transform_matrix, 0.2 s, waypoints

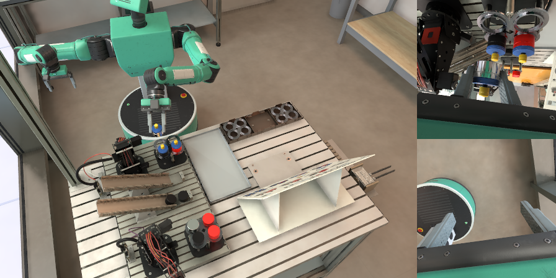R 295 -448 828, -1 -1 -100, 0 -100 1, 110. L 834 9 988, 78 -13 -61, 18 98 1, 39. Base. Camera 1653 53 1926, -61 12 -78, 21 98 -1
right matrix: 1.000 0.000 -0.011 0.295 0.000 -1.000 -0.008 -0.448 -0.011 0.008 -1.000 0.828; gripper: 0.110
left matrix: -0.599 0.177 0.781 0.834 0.117 0.984 -0.134 0.009 -0.792 0.011 -0.611 0.988; gripper: 0.039
base: 0.000 0.000 0.000

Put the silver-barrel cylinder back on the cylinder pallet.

right matrix: 1.000 0.000 -0.001 0.295 0.000 -1.000 0.001 -0.449 -0.001 -0.001 -1.000 0.828
left matrix: -0.596 0.177 0.783 0.838 0.116 0.984 -0.134 0.009 -0.794 0.011 -0.607 0.978; gripper: 0.029
